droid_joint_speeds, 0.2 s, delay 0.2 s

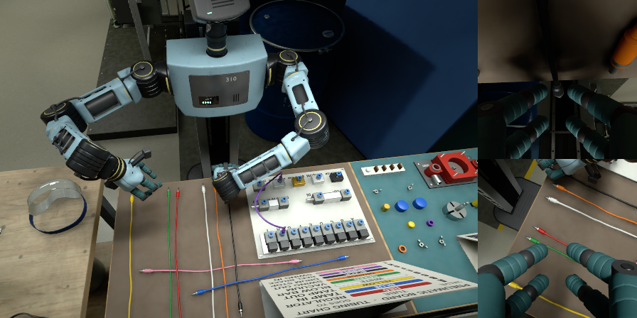R joints 79 64 -58 103 115 -105 21, 417 -239 1078, -18 39 -90, 91 42 0, 17, tips 18 -17 131, 19 17 131, -19 16 131, -19 -17 131. L joints 91 7 -113 85 -45 86 -29, 283 -7 892, -70 7 -71, -11 -99 0, 19, tips 19 17 131, 19 -17 131, -19 -17 131, -19 17 131. Torso joints 685. Base. Camera 852 -71 1786, -56 11 -82, 16 99 3

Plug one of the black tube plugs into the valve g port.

[0.00, 0.00, 0.00, 0.00, 0.00, 0.00, 0.00, 0.85, 0.000, 0.000, 0.000, 0.000, 0.000, 0.000, 0.000, 0.000, 0.000, 0.000, 0.000, 0.000, -0.03, 0.02, -0.03, 0.09, -0.04, -0.08, 0.03, 0.83, 0.000, 0.000, 0.000, 0.000, 0.000, 0.000, 0.000, 0.000, 0.000, 0.000, 0.000, 0.000, 0.000, 0.000, 0.000, 0.00]
